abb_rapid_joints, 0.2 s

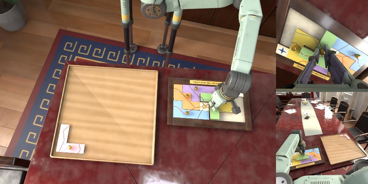R joints -89 107 93 105 75 83 -42, 625 285 59, 0 0 -100, 46 -89 0, 14. Torso joints 580. Base. Camera 958 -45 1050, -36 -1 -93, -3 100 0
MoveAbsJ [-88.6,106.9,93.2,105.1,74.6,82.6,-42.5], vmax, fine, tool0;
g_MoveTo 13.6;
Set_torso [580.0];
Set_base [0.0,0.0,0.0];

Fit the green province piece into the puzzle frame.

MoveAbsJ [-88.6,106.9,93.3,105.1,74.5,82.6,-42.9], vmax, fine, tool0;
g_MoveTo 7.6;
Set_base [-0.1,0.0,0.0];
